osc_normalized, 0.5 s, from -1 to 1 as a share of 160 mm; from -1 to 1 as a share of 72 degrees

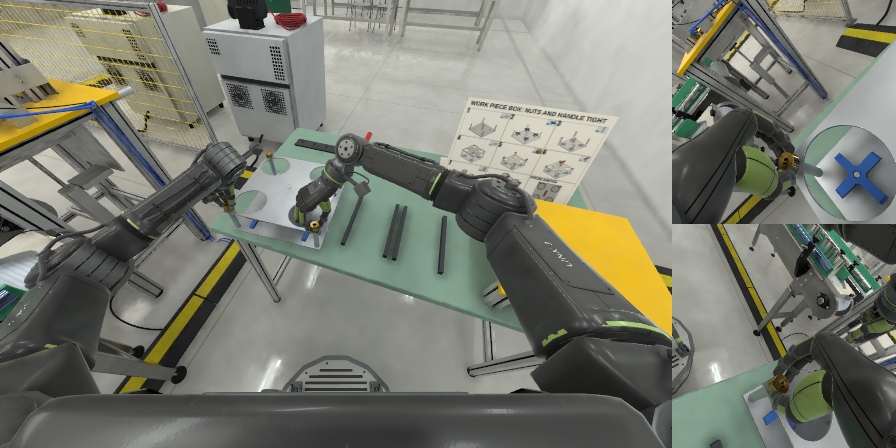R 477 59 110, -5 1 -100, -33 94 3, 16, tips 15 31 124, 24 62 125, 6 62 125, -10 43 56, -22 42 51. L 553 321 111, -2 4 -100, -52 -85 -3, 16, tips 15 -31 124, 23 -61 125, 7 -63 125, -10 -43 56, -22 -42 51. Base. Head 0 52. Camera 99 1 593, 62 0 -79, 0 -100 0

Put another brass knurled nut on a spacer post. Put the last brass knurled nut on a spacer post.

[-0.003, -0.006, 0.000, -0.004, 0.005, -0.461, 0.99, 0.004, 0.011, 0.000, 0.000, 0.000, 0.000, 0.000, 0.000, 0.000, 0.000, 0.000, 0.000, 0.000, 0.000, 0.000, -0.005, 0.000, -0.001, 0.007, 0.001, -0.527, 0.97, 0.000, 0.000, 0.000, 0.000, 0.000, 0.000, 0.000, 0.000, 0.000, 0.000, 0.000, 0.000, 0.000, 0.000, 0.000, 0.000, 0.000, 0.000, 0.000, 0.000]
